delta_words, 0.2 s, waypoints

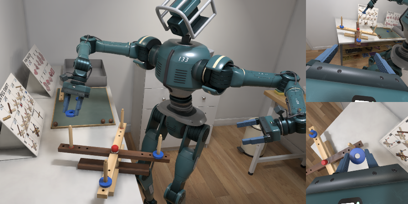R -304 544 943, -14 88 -46, -95 0 30, 46. L 395 494 804, -92 37 13, 14 0 99, 110. Base. Camera 796, 4 44 90, 100 -10 0

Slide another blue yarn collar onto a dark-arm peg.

R right 9 near 43 tipaway 0 close 9 L up 1 B500500500
